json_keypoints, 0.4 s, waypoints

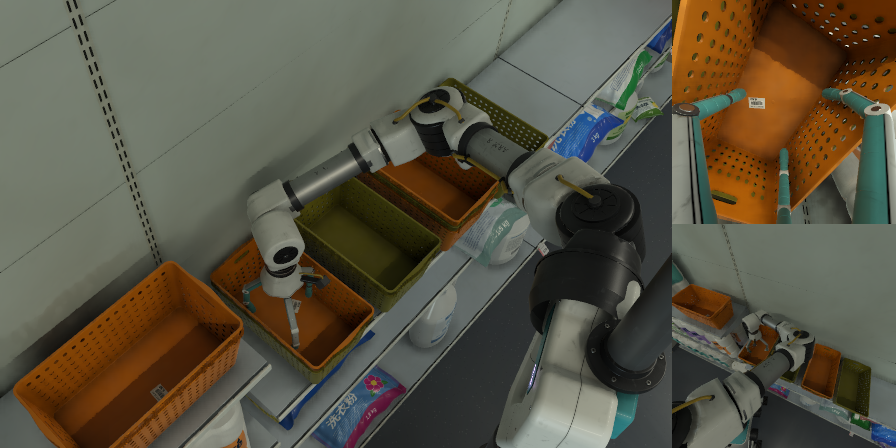R 504 -179 75, -1 0 -100, 33 94 -1, 128, tips 0 -70 199, 61 35 199, -61 35 199. Base. Camera 162 447 1443, 20 -53 -82, -92 -39 2
{"arm": {"points": [504.3, -178.2, 195.1, 479.2, -248.4, 75.5, 527.8, -108.9, 74.7], "thumb": [0.0, -70.3, 199.2], "index": [60.9, 35.2, 199.3], "middle": [-60.8, 35.1, 199.2]}, "base": [0.0, 0.0, 0.000]}

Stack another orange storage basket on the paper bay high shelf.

{"arm": {"points": [503.9, -179.7, 176.6, 479.7, -249.5, 56.7, 528.0, -110.5, 56.4], "thumb": [0.0, -70.1, 199.3], "index": [61.0, 35.5, 199.3], "middle": [-61.1, 35.1, 199.2]}, "base": [0.0, -0.1, 0.000]}
